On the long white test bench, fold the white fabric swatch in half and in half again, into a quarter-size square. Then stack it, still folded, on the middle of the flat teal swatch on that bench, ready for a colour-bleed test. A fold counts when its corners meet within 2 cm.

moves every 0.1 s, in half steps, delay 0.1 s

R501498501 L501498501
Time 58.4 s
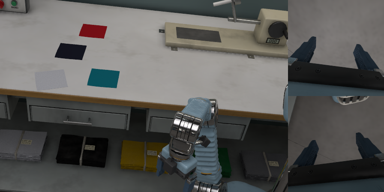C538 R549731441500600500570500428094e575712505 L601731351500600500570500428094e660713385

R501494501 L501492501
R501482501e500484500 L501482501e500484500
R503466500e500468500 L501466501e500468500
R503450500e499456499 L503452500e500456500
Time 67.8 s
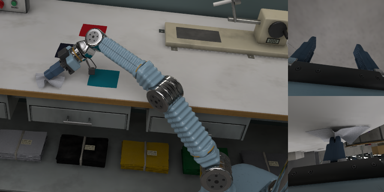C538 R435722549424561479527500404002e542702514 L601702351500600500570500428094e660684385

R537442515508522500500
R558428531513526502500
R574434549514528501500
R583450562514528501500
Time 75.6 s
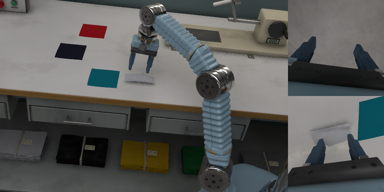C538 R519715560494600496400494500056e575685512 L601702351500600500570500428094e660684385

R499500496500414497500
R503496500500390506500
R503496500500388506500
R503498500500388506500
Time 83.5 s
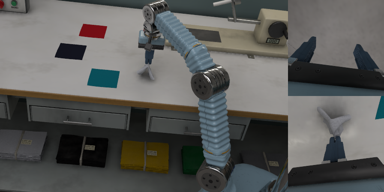C538 R528715575500599512400500499002e577684511 L601702351500600500570500428094e660684385

R500518482
R498518483
R500516482
R498516480
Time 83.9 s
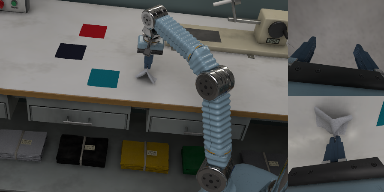C538 R528720572500599512400500499002e580683509 L601702351500600500570500428094e660684385

R498514480500500500500
R500512482
R499508487
hold
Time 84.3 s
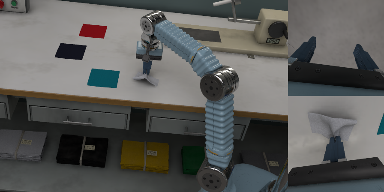C538 R527722569500599512400500499002e583682507 L601702351500600500570500428094e660684385

hold
R503496500
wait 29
R503506500
R503516500500500500512
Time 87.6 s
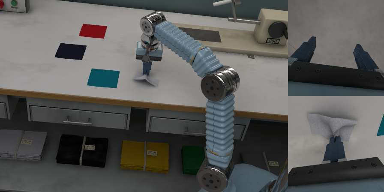C538 R527723569500599512400500499002e583682507 L601702351500600500570500428094e660684385

hold
hold
R500502500
R500502500500500500512
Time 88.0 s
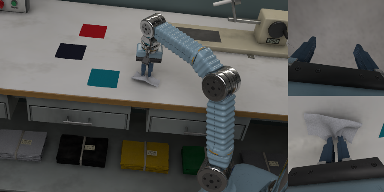C538 R527724569500599512400500499020e584682507 L601702351500600500570500428094e660684385

hold
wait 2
R501500501
R500484500
R501462499
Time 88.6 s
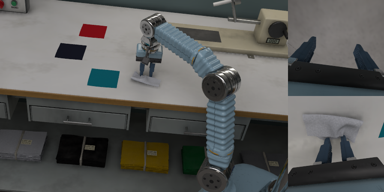C538 R527724569500599512400500499025e584682507 L601702351500600500570500428094e660684385

R502436493
R503424489
R502444490
hold
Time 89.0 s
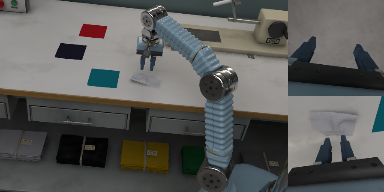C538 R527712567500599512400500499026e581682508 L601702351500600500570500428094e660684385

hold
R503498500
hold
R503498492497506500495
R501502477493518501500
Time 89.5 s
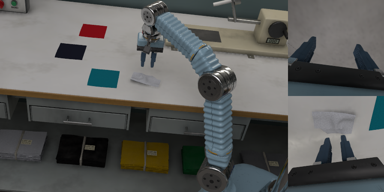C538 R527711566500599512400500500022e581683508 L601702351500600500570500428094e660684385

R499506466489528502500
R498508462489532502500
R499508460489532502500e506494486
R499508460489532502500
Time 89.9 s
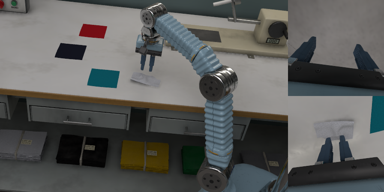C538 R527714559501600504402500520021e583682507 L601702351500600500570500428094e660684385

R500506470490506501500
R501502483494458500500
R502498496499420501500
R503496500499406501500
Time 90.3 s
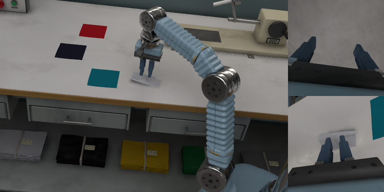C538 R526715555500600500400500501021e584681506 L601702351500600500570500428094e660684385

R503496500499404501500
R503498500500406500500
R503498500500406500500
R501496501500406500500
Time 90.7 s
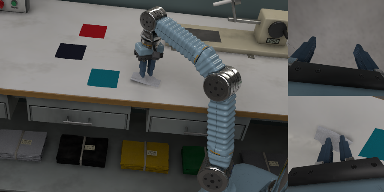C538 R526715555500600500415500447021e585682508 L601702351500600500570500428094e660684385

R501496501500404500500
R503496500500404500500
R503496500500424500500
R503496500500460500500
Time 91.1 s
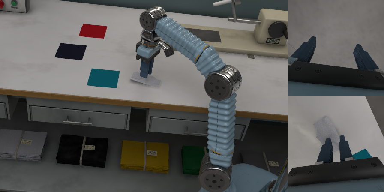C538 R526715555500600500465500406021e586682509 L601702351500600500570500428094e660684385

hold
hold
R503518497
R500538494
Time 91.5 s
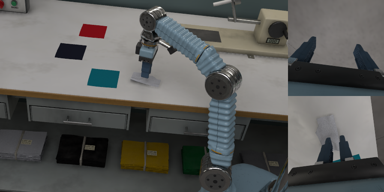C538 R526716555500600500475500403021e587682509 L601702351500600500570500428094e660684385

R502544493
R502534496
R503524497
R501518499
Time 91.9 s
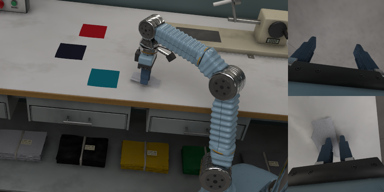C538 R526723554501600500475500403021e590681509 L601702351500600500570500428094e660684385

hold
R503504500
R503504500499500501493
hold
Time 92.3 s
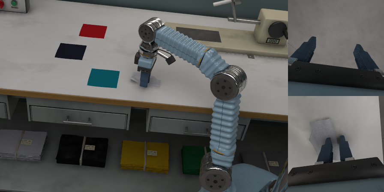C538 R526725554500600500475500403021e590681509 L601702351500600500570500428094e660684385

hold
R501504499499500499496
hold
hold
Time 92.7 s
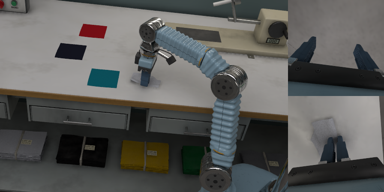C538 R526725554500600500475500403011e590681509 L601702351500600500570500428094e660684385

R501504499499500501496
hold
R500504500499500501497
hold
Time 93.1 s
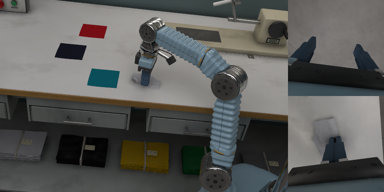C538 R526724554499600500475500403002e591681508 L601702351500600500570500428094e660684385

R500504500499500499500
hold
hold
R500504500499500501504
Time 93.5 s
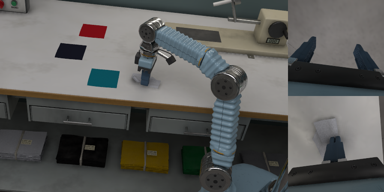C538 R526725554500600500475500403002e590681509 L601702351500600500570500428094e660684385

hold
hold
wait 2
R500496497
R500486494
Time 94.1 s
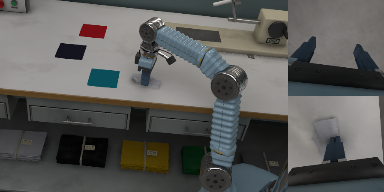C538 R526724553500600500475500403002e590681509 L601702351500600500570500428094e660684385

R499472490
R499464490
R499472493
hold
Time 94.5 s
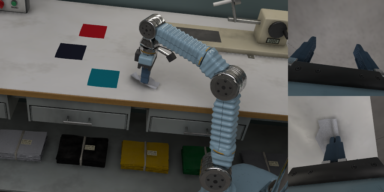C538 R526719552500600500475500403002e590681509 L601702351500600500570500428094e660684385

hold
R503498500
hold
R504486496501496501500
R505468488501488507500e512498492
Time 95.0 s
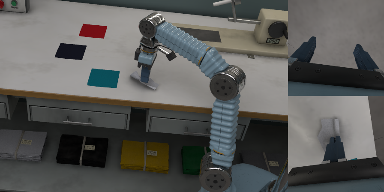C538 R526718551499600500477500403002e590681509 L601702351500600500570500428094e660684385

R504450480501482513500
R505440479502480517500
R504440480502480514500
R505446485502482511500
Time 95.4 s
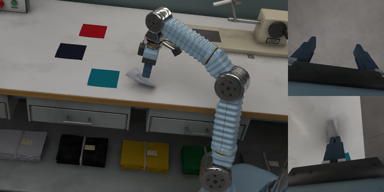C538 R526707547489599501490500401002e594681507 L601702351500600500570500428094e660684385

R502462490502488509500
R502480496500494506500
hold
hold
